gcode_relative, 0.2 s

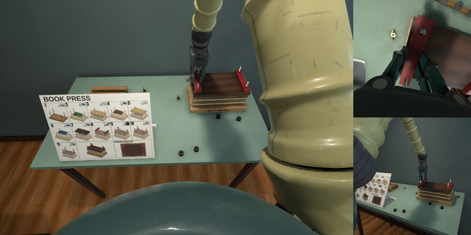R 771 -290 168, 0 0 -100, -19 -98 0, 29. Head -14 52. Camera 124 -19 722, 60 -15 -78, -25 -97 0

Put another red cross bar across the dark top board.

G91 G1 X0.3 Y-0.3 Z-4.6 A0.0 B0.0 C0.0 S0.2
